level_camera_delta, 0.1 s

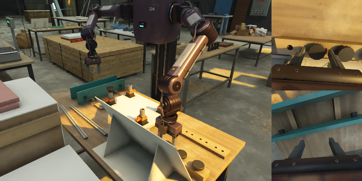R -309 475 1342, 0 100 0, -83 0 -56, 68. L 144 569 674, 0 100 0, 67 0 -74, 64. Base. Camera 625, 0 42 91, 100 -1 0

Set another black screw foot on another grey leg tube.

R500500500 L500500500500500500466 B500500500
